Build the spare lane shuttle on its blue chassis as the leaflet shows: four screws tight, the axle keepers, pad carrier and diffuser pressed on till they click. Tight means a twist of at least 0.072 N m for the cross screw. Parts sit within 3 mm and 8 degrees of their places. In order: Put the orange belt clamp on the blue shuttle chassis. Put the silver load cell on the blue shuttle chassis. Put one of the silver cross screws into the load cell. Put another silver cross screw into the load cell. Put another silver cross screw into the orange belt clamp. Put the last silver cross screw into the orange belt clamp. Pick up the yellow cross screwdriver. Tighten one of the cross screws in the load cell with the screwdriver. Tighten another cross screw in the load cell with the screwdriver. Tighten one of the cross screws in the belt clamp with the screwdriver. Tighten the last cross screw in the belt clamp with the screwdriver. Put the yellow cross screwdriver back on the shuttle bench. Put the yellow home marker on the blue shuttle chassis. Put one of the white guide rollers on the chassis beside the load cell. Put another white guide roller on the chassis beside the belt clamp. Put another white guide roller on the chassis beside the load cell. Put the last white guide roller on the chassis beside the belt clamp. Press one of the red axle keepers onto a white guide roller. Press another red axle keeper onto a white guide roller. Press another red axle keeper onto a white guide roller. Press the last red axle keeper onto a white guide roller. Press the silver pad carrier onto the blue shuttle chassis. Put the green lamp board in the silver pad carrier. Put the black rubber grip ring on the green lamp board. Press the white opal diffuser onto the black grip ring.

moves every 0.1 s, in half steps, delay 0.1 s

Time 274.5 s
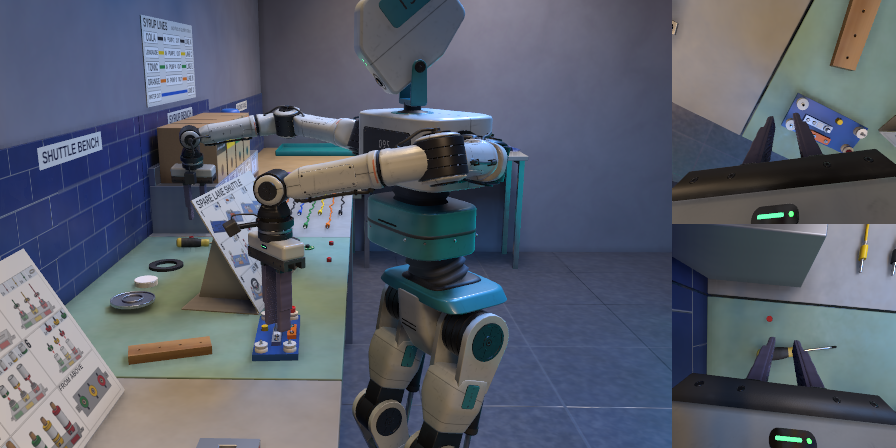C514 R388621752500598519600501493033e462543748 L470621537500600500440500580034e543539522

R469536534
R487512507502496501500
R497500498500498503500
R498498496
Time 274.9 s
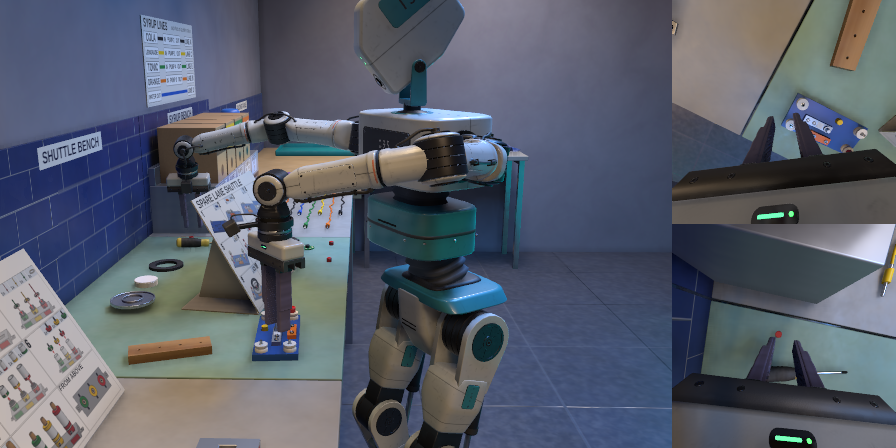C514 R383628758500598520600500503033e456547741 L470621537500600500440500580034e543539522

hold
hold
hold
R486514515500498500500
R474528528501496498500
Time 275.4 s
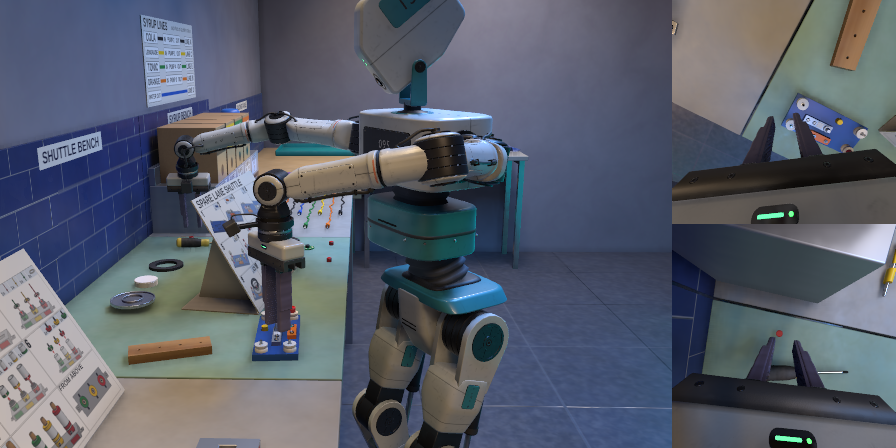C514 R382628758499598520600500503033e457547741 L470621537500600500440500580034e543539522

R480522520
hold
hold
R500500503
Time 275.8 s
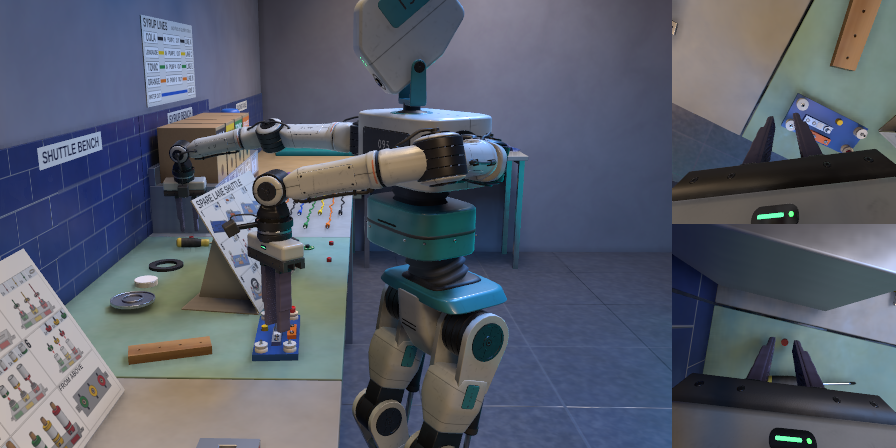C514 R379631762500598520600499505033e452552733 L470621537500600500440500580034e543539522

R499504502
R500512503
R502520504
R503522502
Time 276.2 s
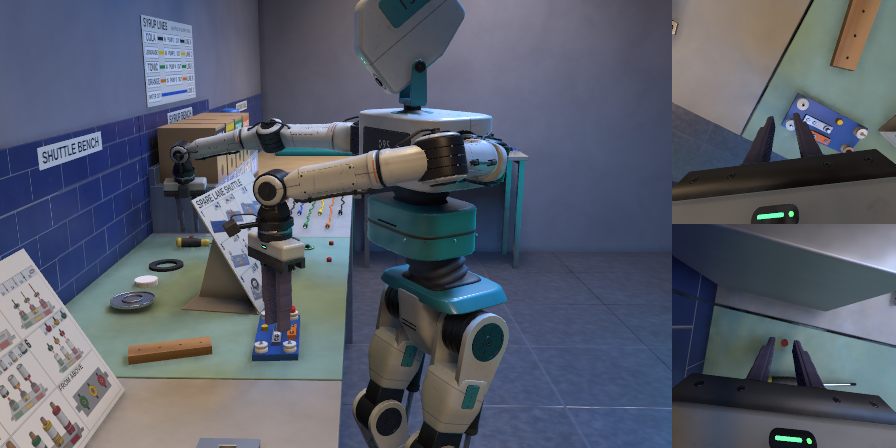C514 R379632762499598520600500505033e452552733 L470621537500600500440500580034e543539522

R502520501
R500518500
R498518499500498500467
R498514499
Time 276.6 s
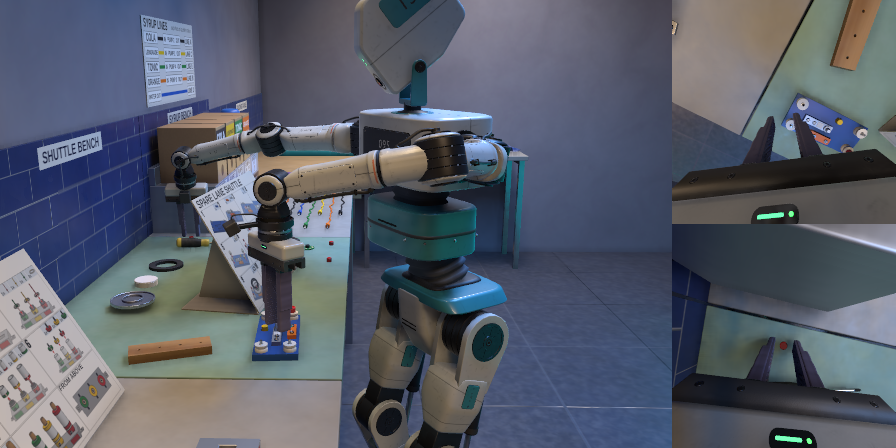C514 R379637763499598520600500505033e451555732 L470621537500600500440500580034e543539522

R500508500
R502504501
hold
hold
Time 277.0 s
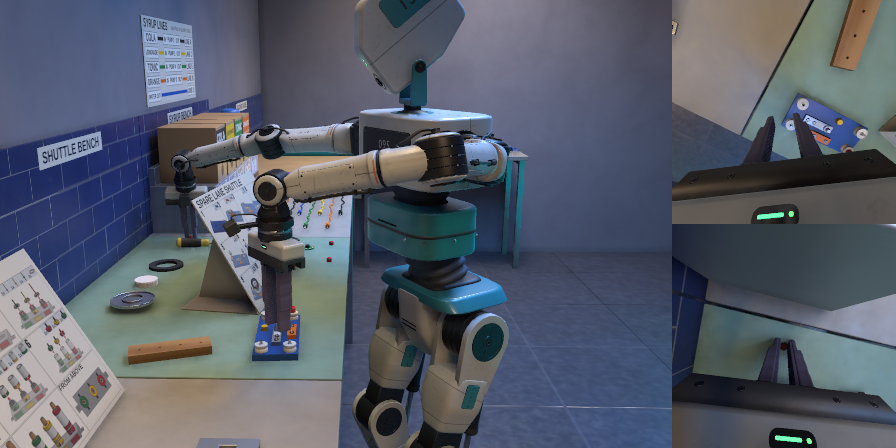C514 R379639763499598521600500506014e451556732 L470621537500600500440500580034e543539522

hold
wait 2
R500476500
R502450497
R512426484500498500500
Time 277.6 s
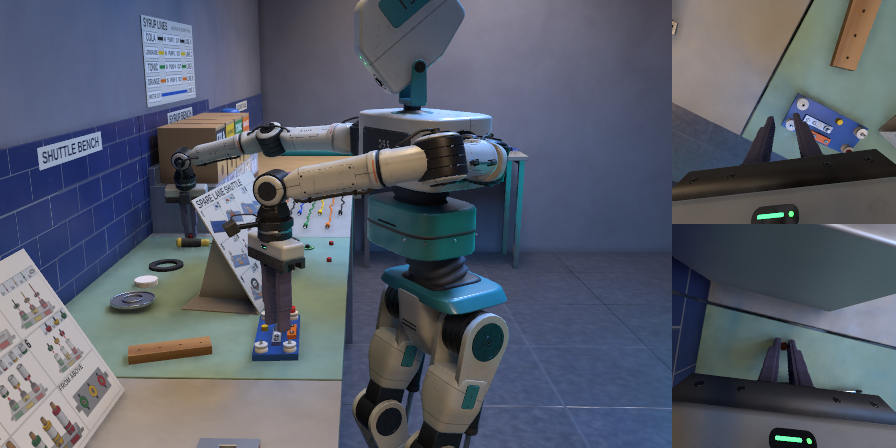C514 R379635763499598521600500506014e452555733 L470621537500600500440500580034e543539522

R523416473500494500500
R536420457498492499500
R545428444498490499500
R551434436498490499500
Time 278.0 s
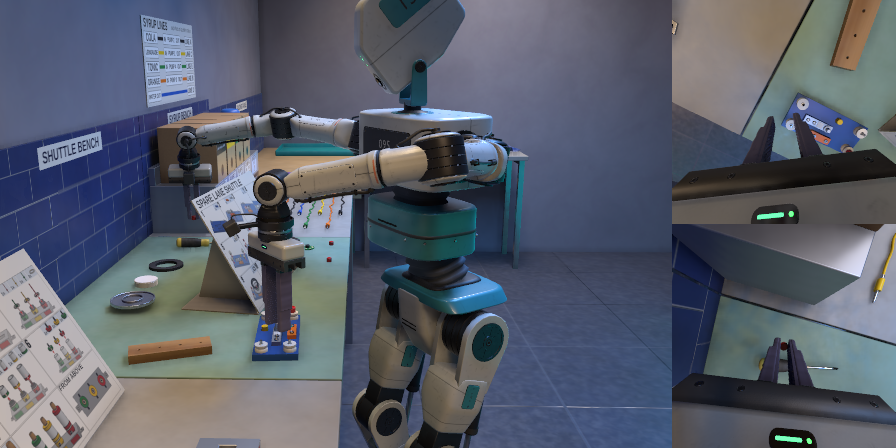C514 R385618755497598520599500510014e460544745 L470621537500600500440500580034e543539522

R552436432498490499500
R552438432500490497500
R553438434498490496500
R553438434498490496500
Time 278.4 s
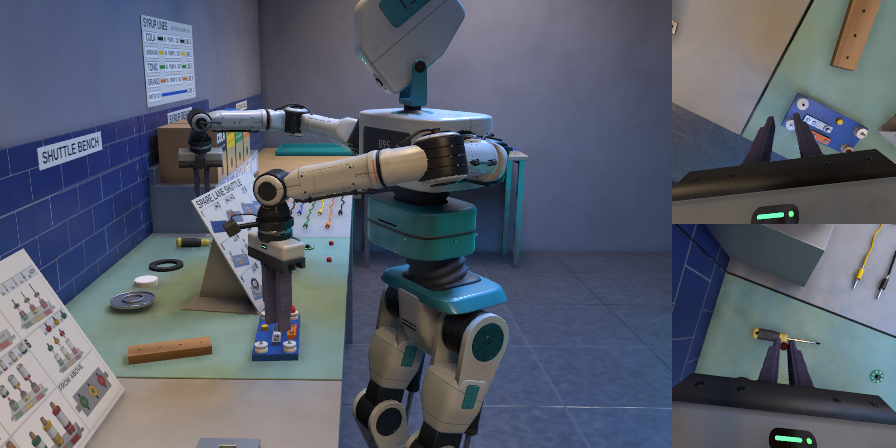C514 R396604741495598520598501518014e469543754 L470621537500600500440500580034e543539522

R554438433498490496500
R552436432500488497500
R552436432500488497500
R552438432500490497500
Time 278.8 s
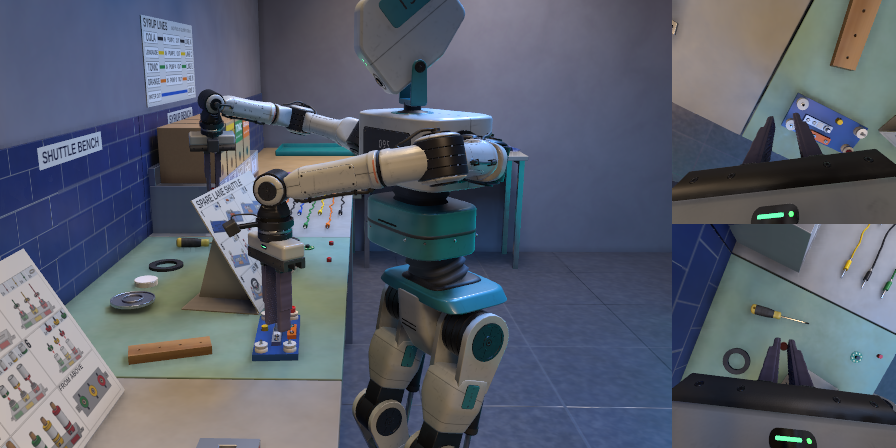C514 R407590727493598519596501527014e471542756 L470621537500600500440500580034e543539522

R552438432498490496500
R553436430498488496500e489466484
R553436430500488497500e493450482
R552436432500490497500e495436476
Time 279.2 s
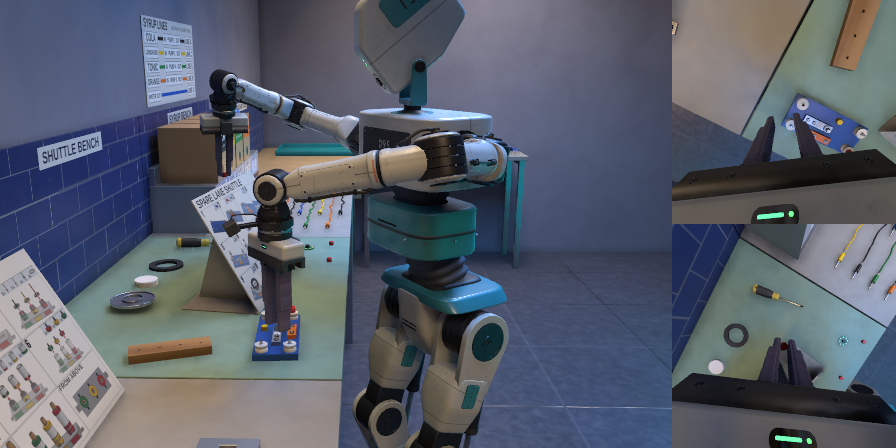C514 R419576712492598518594501534014e470537754 L470621537500600500440500580034e543539522

R552438432500490497500e498434473
R550442428500490497500e494438468
R548452421500490497500e489444462
R539472409497488498500e484448452
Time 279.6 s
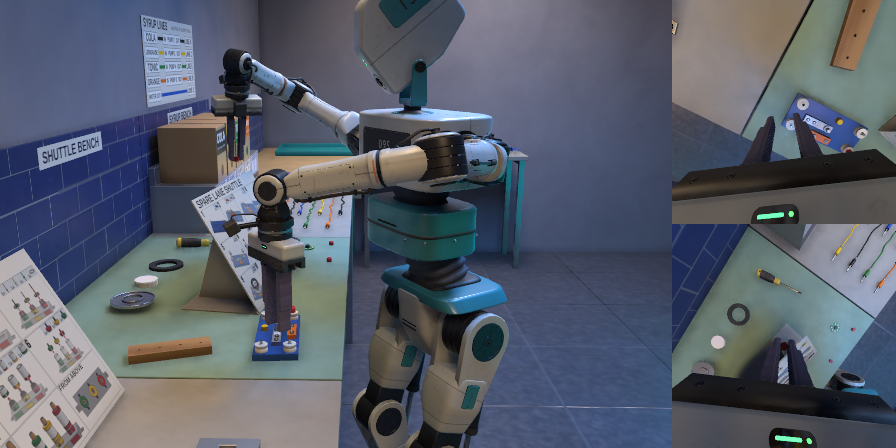C514 R430563697491598518591501541014e469524748 L470621537500600500440500580034e543539522

R531492400497488498500e481452443
R523508397498490499500
R519518396498490499500
R516528397498488499500
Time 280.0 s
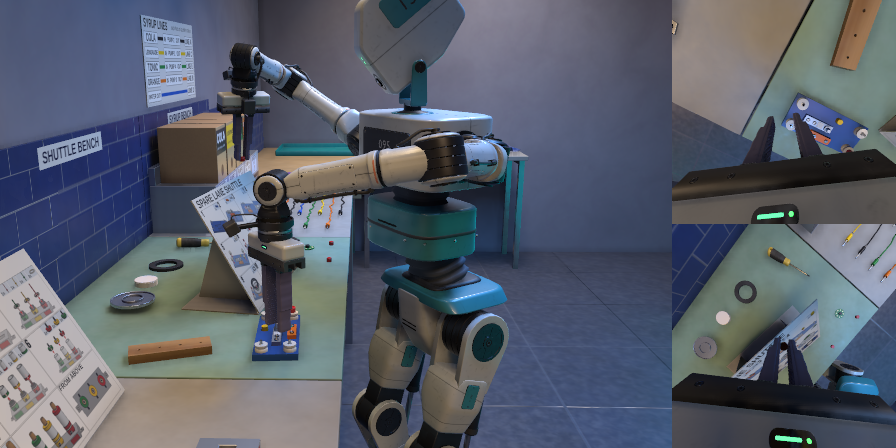C514 R436562676490598517588500548014e465513736 L470621537500600500440500580034e543539522

R519538399498488499500e476476426
R522548406497488500500e478484430
R524556410497490500500e478494433
R524562413497490498500e478500430
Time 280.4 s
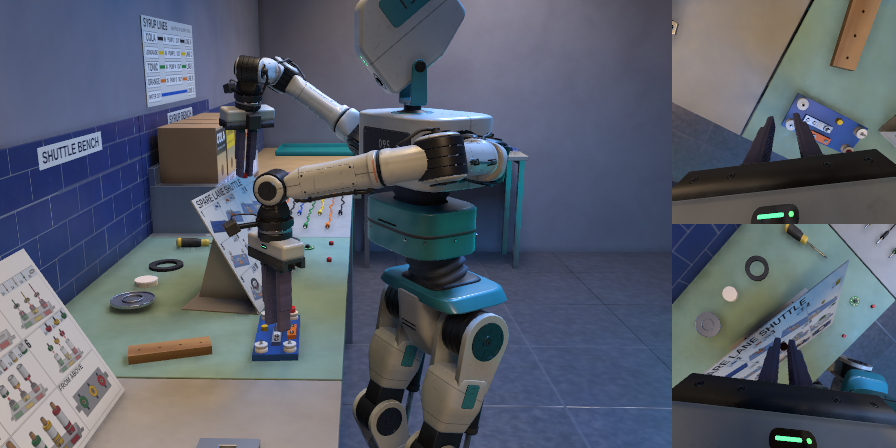C514 R441570655488598517583500556014e459508720 L470621537500600500440500580034e543539522

R524566415498488499500e480504427
R525566418498488499500e481510425
R525566418497488500500e484514422
R526566417497490500500e486518419
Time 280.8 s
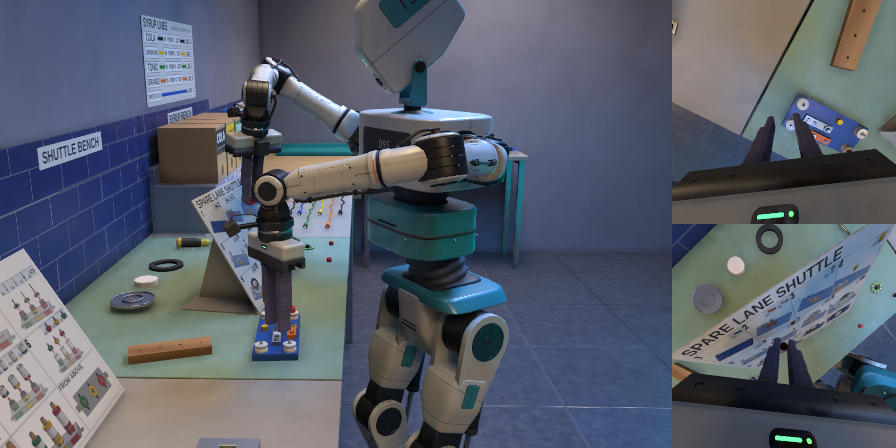C514 R446584637488598516578500562014e455508703 L470621537500600500440500580034e543539522

R526566417498490499500e490522414
R526566417498488499500
R525566418497488500500
R525566418497490500500
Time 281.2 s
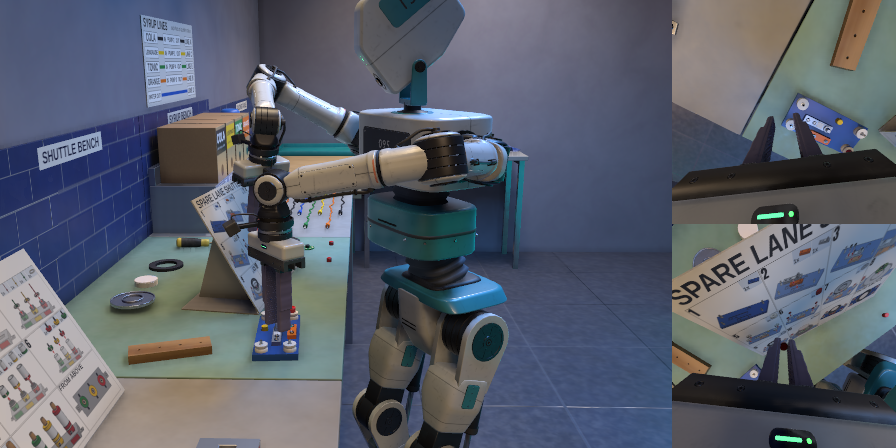C514 R452598620487598515573500568014e453513684 L470621537500600500440500580034e543539522

R525566418500490500500
R525566418500488500500
R525566418497488500500
R522566421497488500500
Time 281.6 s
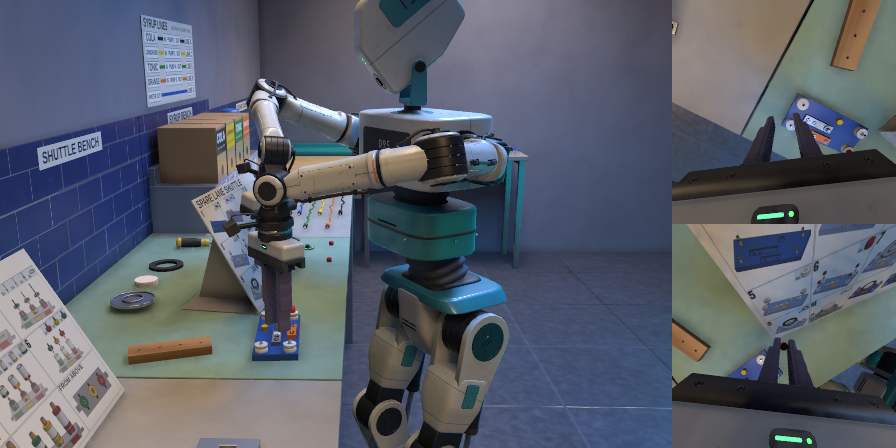C514 R457612602485598515567499574014e455522665 L470621537500600500440500580034e543539522

R518564423499490502500
R510556437499492502500
R504544452499494502500
R499524474497496500500
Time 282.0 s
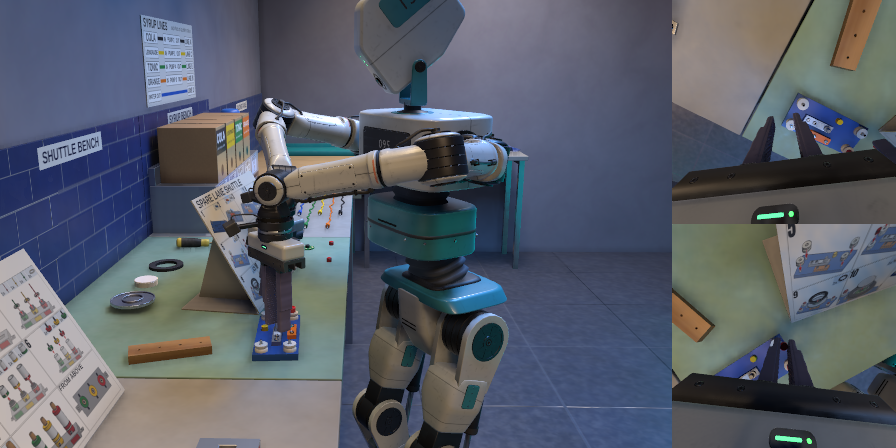C514 R460625588484598514563499578014e461533650 L470621537500600500440500580034e543539522

hold
hold
hold
R497508498
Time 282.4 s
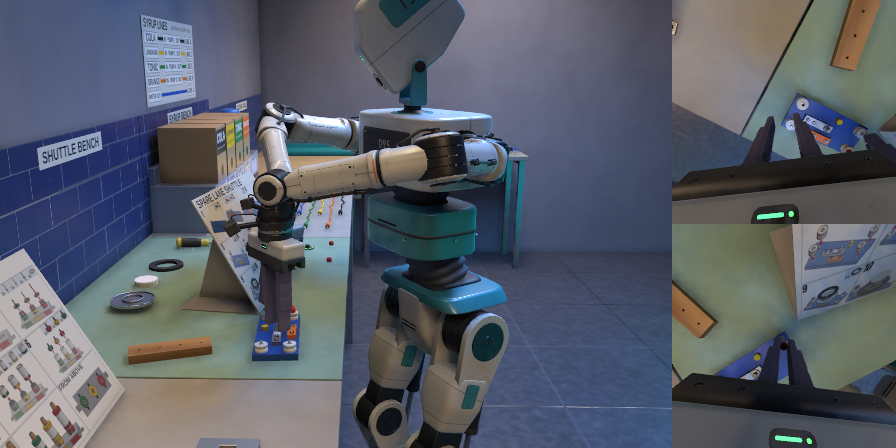C514 R460627586484598512562500579014e462535647 L470621537500600500440500580034e543539522

R494514498
R496516499
R498512499
R498514499
